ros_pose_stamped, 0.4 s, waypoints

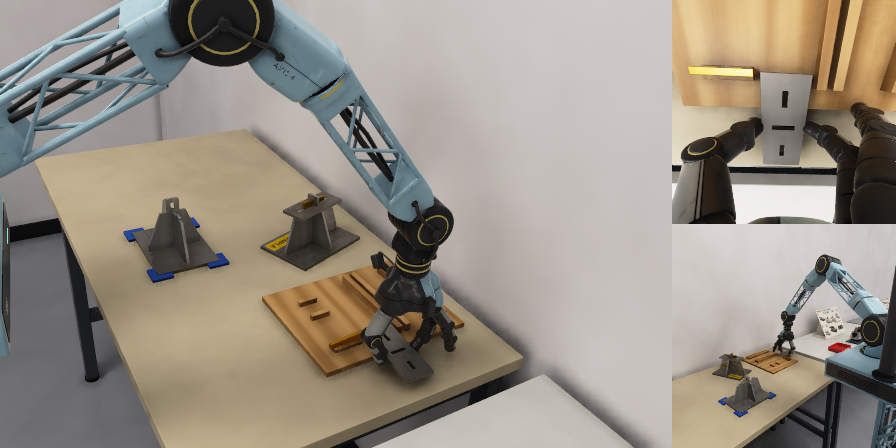R 788 -102 853, 1 5 -100, 99 13 2, 52, tips 0 -39 175, 30 95 176, 0 35 178, -30 94 177. Camera 269 -901 1614, 37 79 -48, 92 -39 6
pose: {position: {x: 0.7879, y: -0.1018, z: 0.8525}, orientation: {x: -0.660, y: -0.750, z: -0.023, w: 0.013}}
gripper: {position: 0.0515}
thumb: {thumb_x: 0.0000, thumb_y: -0.0395, thumb_z: 0.1752}
index: {index_x: 0.0303, index_y: 0.0952, index_z: 0.1760}
middle: {middle_x: 0.0000, middle_y: 0.0354, middle_z: 0.1775}
ring: {ring_x: -0.0303, ring_y: 0.0941, ring_z: 0.1765}

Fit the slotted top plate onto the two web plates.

pose: {position: {x: 0.7761, y: -0.0812, z: 0.8884}, orientation: {x: -0.661, y: -0.750, z: -0.020, w: 0.011}}
gripper: {position: 0.0367}
thumb: {thumb_x: 0.0000, thumb_y: -0.0180, thumb_z: 0.1702}
index: {index_x: 0.0303, index_y: 0.0948, index_z: 0.1762}
middle: {middle_x: 0.0000, middle_y: 0.0046, middle_z: 0.1675}
ring: {ring_x: -0.0303, ring_y: 0.0948, ring_z: 0.1761}
